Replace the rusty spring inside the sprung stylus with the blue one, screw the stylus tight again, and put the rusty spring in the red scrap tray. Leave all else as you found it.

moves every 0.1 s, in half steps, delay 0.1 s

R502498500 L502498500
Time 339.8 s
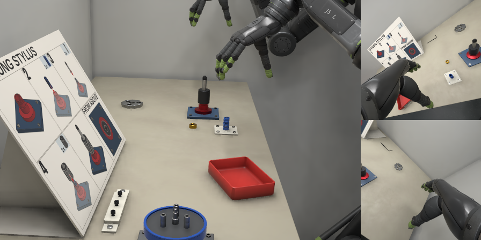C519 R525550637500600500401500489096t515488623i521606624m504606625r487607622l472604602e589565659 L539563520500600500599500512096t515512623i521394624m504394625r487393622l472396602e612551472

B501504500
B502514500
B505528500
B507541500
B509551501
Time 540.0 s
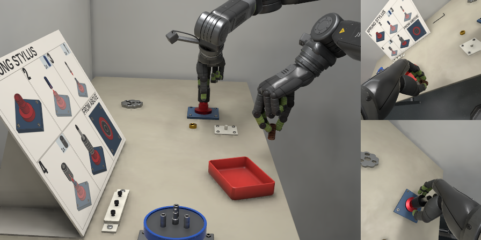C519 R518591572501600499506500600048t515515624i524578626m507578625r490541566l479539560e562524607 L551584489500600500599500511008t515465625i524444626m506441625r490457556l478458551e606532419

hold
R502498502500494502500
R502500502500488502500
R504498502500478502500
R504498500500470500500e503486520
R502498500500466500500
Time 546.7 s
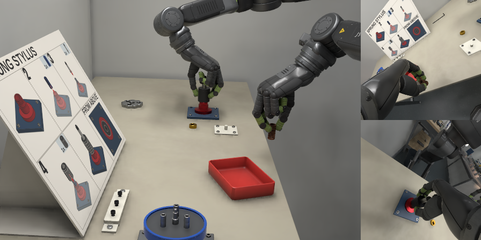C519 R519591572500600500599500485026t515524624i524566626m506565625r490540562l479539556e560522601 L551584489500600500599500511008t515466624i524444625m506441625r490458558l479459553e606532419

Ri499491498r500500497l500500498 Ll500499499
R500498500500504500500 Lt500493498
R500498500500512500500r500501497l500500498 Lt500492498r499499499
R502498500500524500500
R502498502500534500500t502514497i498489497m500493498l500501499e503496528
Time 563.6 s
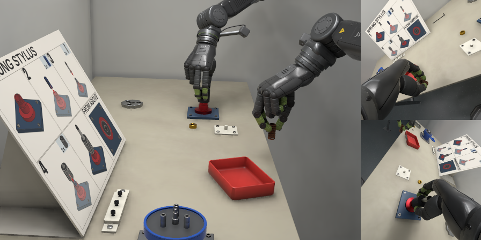C519 R518591572500600500463500407026t515525624i524567625m506566625r490543556l478542551e578513644 L551584489500600500599500511008t516465624i524444625m506442625r490457556l478458551e606532419

R504498502500556500500e498458500
R504498502502556500500e502486502 Le500504498
R504498500502558500500 Lt499492498m500505498
R504498502500562498500
R502498500500562500500
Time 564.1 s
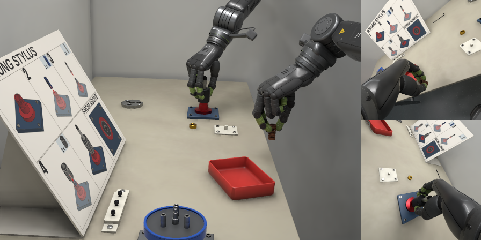C519 R519591572500600500428500430026t515526624i524567625m506568626r490543556l478542551e578507645 L552584489500600500599500511008t516465624i524444625m506442625r490457556l478458551e606532419

R502498500500564500500
R500498500502562500500
R500498500500564500500e483520477
R502498500502562500500
R502498500500562500500
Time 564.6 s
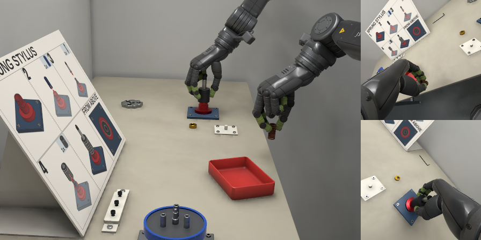C519 R518591572500600499403500478026t515526624i524567625m506567625r490543556l478542551e577513644 L552584489500600500599500511008t516466624i524444625m506442625r490457556l478458551e606532419

R502498500500562500500
R502498500500562498500e473512459
R502498500502562498500
R502498500502562498500
R502498500500562500500
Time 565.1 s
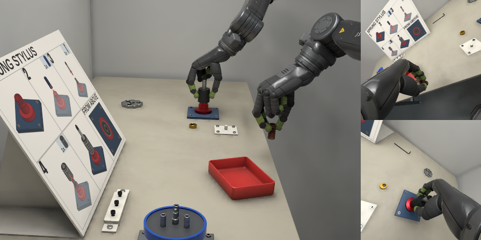C519 R518591572500600499404501527026t515526624i524567625m506567625r490543556l478542551e572517635 L551584489500600500599500511008t516466624i524444625m506442625r490457556l478458551e606532419

R502498502500562500500i498489497e476514451
R502498502500560500500
R502498500500560500500e476500449
R502496500500560500500
R502496500502560498500
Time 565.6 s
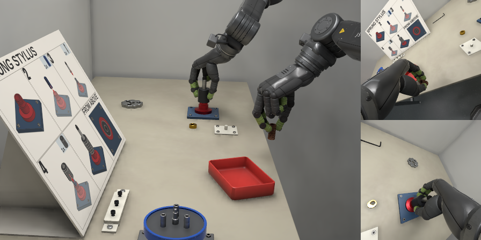C519 R518591572500600499429501570026t515525624i524567625m506567625r490543556l478542551e566520625 L551584489500600500599500511008t516466624i524444625m506442625r490457556l478458551e606532419

R502496500500562498500 Lt499491497
R502496500500562500500
R502496500500562500500e490514456
R502496500500558500500
R502496500500552500500
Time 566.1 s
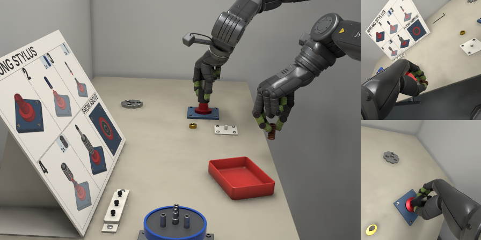C519 R518591572500600499471501596026t515525624i524567625m506567625r490543556l478542551e563523614 L551584489500600500599500511008t515465624i524444625m506442625r490457556l478458551e606532419

R502498500500542500500
R502498500500532500500e495500478
R502498502500522500500
R502498500500512500500
hold
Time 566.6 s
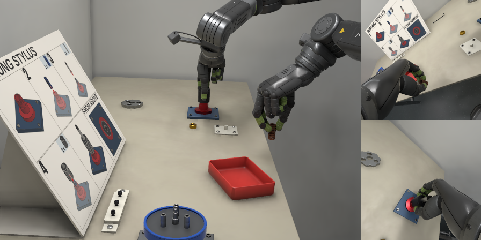C519 R518591572500600499504501600026t515525624i524567625m506567625r490543556l478542551e562524608 L551584489500600500599500511008t515465624i524444625m506442625r490457556l478458551e606532419

hold
Rt501516496i498491498m500492498
Rt501507499i499496499m500496499
Rt500499500i500501500m500501500
Rt500499500
Rt500498500i500502500m500502500
R502498502t500498500i500502500m500502500
Rt500496500i500505500m500505500
Rt500492500i500509500m500509500r500499502l500499501
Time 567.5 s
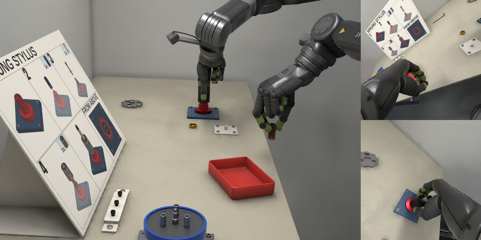C519 R518591572500600500506500600032t515523624i524570626m506569626r490543556l478542551e562525607 L551584489500600500599500511008t515465624i524444625m506442625r490457556l478458551e606532419

Rr500498506l501498505
Rr500498505l500499504
Ri500501500r500497505l501499506
Rr500499505
Rl501499504
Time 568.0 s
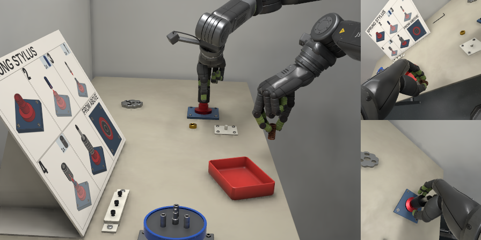C519 R518591572500600499506501600048t515515624i524579626m506578626r490540561l478540555e562525608 L551584489500600500599500511008t515465624i524444625m506442625r490457556l478458551e606532419

Rr500501503l500500502
hold
hold
R502498500500494500500
R502498502500488500500
R502498502500476500500
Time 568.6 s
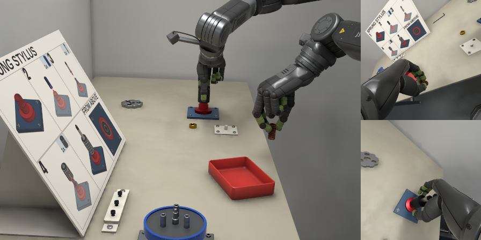C519 R518591572500600500505500600048t515515624i524578626m506578626r490540566l478539559e562525608 L551584489500600500599500511008t515465624i524444625m506442625r490457556l478458551e606532419

R502498502500468500500
R502496500500466500500
R502496500500466500500e503482522
R502496500500460500500
R502498502500450502500
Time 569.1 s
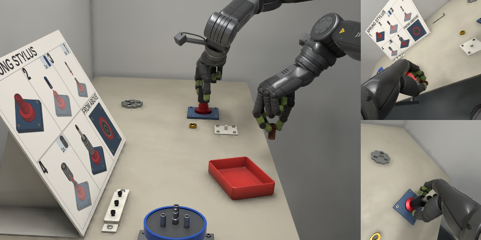C519 R518591572500600500482500598048t515515624i524578626m506578626r490540566l478539559e562523612 L552584489500600500599500511008t515465624i524444625m506442625r490457556l478458551e606532419

R502498502500438502500
R502498502498430500500
R502498502500424500500e516476553
R504498502500422500500
R504498500500422502500
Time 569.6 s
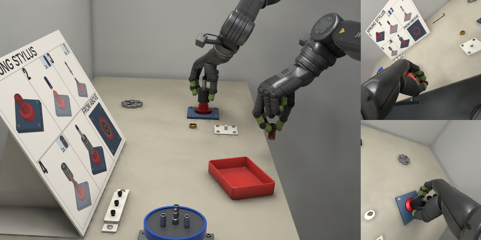C519 R518591572500600500437501577048t515515624i524578626m506578626r490540566l478539559e565519622 L552584489500600500599500511008t515465624i524444625m506442625r490457556l478458551e606532419

R504498500498422500500
R502498500498422500500e530482559
R500496500500422500500
R502498502500422500500
R502498502500422502500e532480549
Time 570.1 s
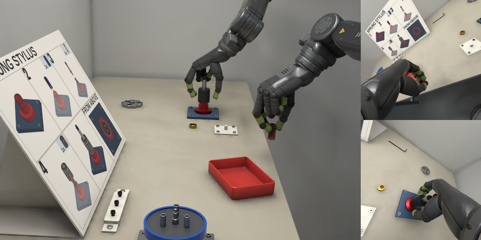C519 R518591572501600500403501524048t515515624i524578626m506578626r490540566l478539559e571514635 L552584489500600500599500511008t515465624i524444625m506442625r490457556l478458551e606532419

R502498502498424502500
R500498500498424500500
R500498500498422500500
R500498500500424500500e506462508
R502498498500434500500
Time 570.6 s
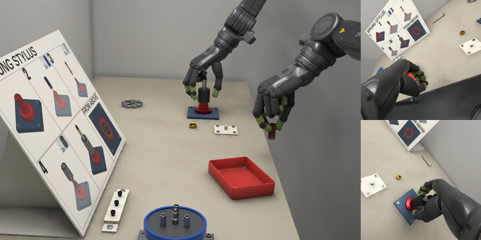C519 R518591572501600500405501468048t515515624i524578626m506578626r490540566l478539559e577509644 L552584489500600500599500511008t515465624i524444625m506442625r490457556l478458551e606532419

R500496498500444500500
R502496500498452500500
R500496502500454502500e500506500
R500498502500452502500e508544512
R502500500500450500500e513566516
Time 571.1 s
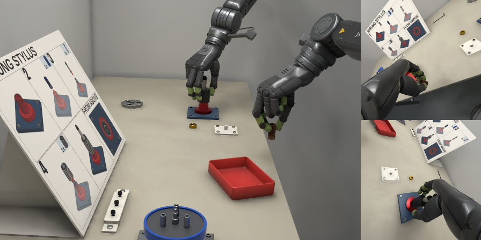C519 R518591572500600500435500424048t515515624i524578626m506578626r490540566l478539559e576502643 L551584489500600500599500511008t515465624i524444625m506442625r490457556l478458551e606532419

R504498500500444500500e510574508
R502496500500434500500
R504500500500424500500
R502496498498420500500
R502496498498420502500
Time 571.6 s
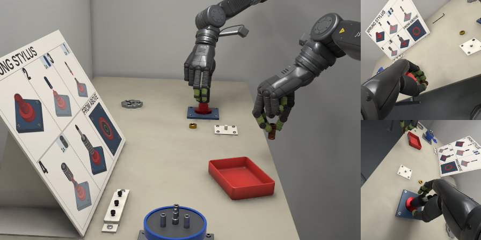C519 R518591572500600500477501403048t515515624i524578626m506578626r490540566l478539559e577517643 L552584489500600499599500511008t515465624i524444625m506442625r490457556l478458551e607532419

R502496498500422502500e462514443
R502498498500422502500
R502498500502422500500
R502498500500422500500
R502498500502422500500
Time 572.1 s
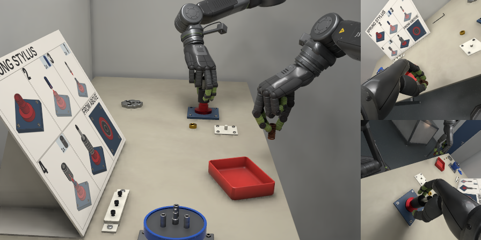C519 R519591572500600499540500408048t515515624i524578626m506578626r490540566l478539559e569522630 L551584489500600499599500511008t515465624i524444625m506442625r490457556l478458551e606532419

R502498500502422500500
R502498500502420500500e469492407
R502498500502422502500
R500498500502420502500
R502498500502430502500
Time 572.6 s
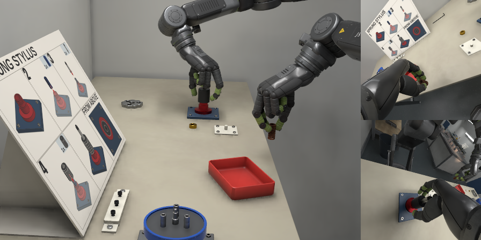C519 R519591572500600499583499445048t515515624i524578626m506578626r490540566l478539559e562522610 L551584489500600499599500511008t515465624i524444625m506442625r490457556l478458551e606532419

R502498500502448500500
R502498502502470500500 Lt498491497m500505498
R502498502
hold
hold
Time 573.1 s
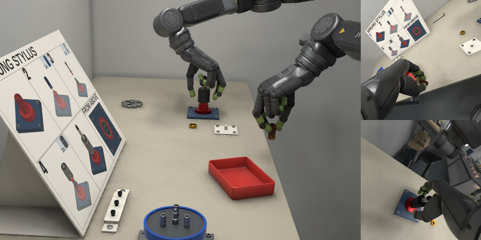C519 R519591572500600500599500485048t515515624i524578626m506578626r490540566l478539559e560522600 L551584489500600500599500511008t514465624i524444625m506441625r490457556l478458551e606532419

Rt500505500i500494500m500494500
hold
Rt500505500i500494500m500494500 Lt502494498i500501500m500505498
Rt500504500i500494500m500494500 Lr500500501l501500501
Rt500504500i500494500m500494500
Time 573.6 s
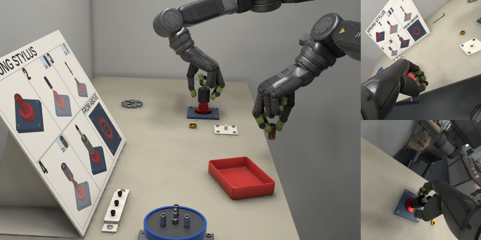C519 R519591572500600500599500485038t515519624i524573626m506573626r490540566l478539559e560522600 L551584489500600500599500511008t513465624i524444625m507441625r490457556l478458551e606532419

Rt500504500i500494500m500494500 Lm499505498r500500502l501501502
Rt500504500i500494500m500494500
Rt499505500i500499499m500499499
Rt500505499i499496499m500497498
Rt501512497i499493498m500493497r500500498l501500498
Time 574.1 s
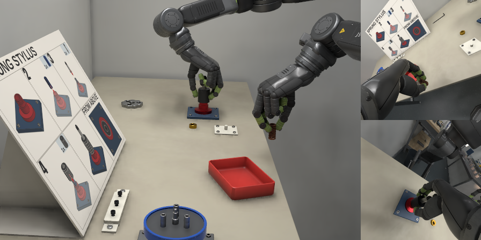C519 R519591572500600500599500485029t515523625i524567626m506567626r490540566l478539559e560522600 L552584489500600500599500511008t515465624i524443626m506441625r490457558l479459553e606532419

Rt502519495i498488497m500489496r500500497
Rt502519495m500489496l501500497
Rt501520495i498488497m499488496r500500497
Rr500500497l500500498
Rl500500498
Rt502520494m500489496r500500497l500501498
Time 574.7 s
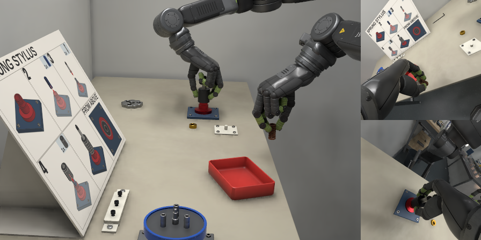C519 R519591572500600500599500485026t515525624i524566626m506566626r490540562l479539556e560522600 L552584489500600500599500511008t515465624i524443626m506441625r490457558l479459553e606532419

hold
Rr500501497l500501498
R502498502500508500500
R502498502500516500500
R502498500500528500500r500501499l500501498e503494520
R502498500498536502500 Lt501494499i499503499
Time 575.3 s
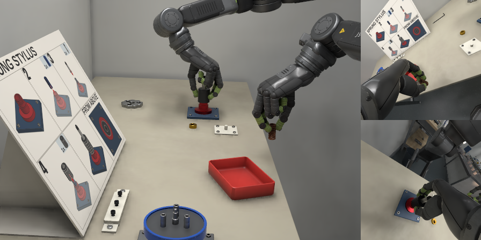C519 R519591572500600500598500479026t515525624i524566626m506566626r490541557l479541552e560522601 L551584489500600500599500511008t515465624i524443626m506441625r490457558l479459553e606532419

R502498500498536502500
R502498502498532500500r499501499
R502498500500532500500
R500498500500538500500
R500498500500548500500
